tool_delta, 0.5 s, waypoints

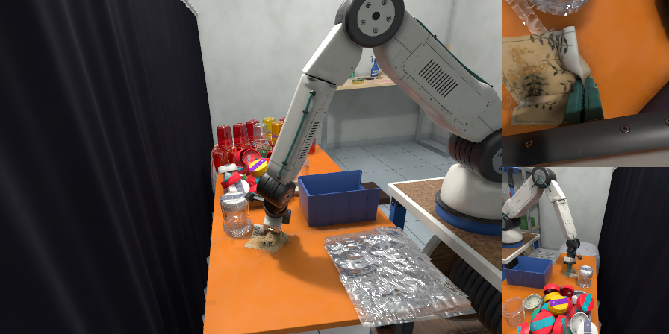R 35 545 755, -2 90 44, 31 -41 86, 2. Camera 564, -3 39 92, 100 8 0

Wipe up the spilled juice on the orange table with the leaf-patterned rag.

R527498503496503502499
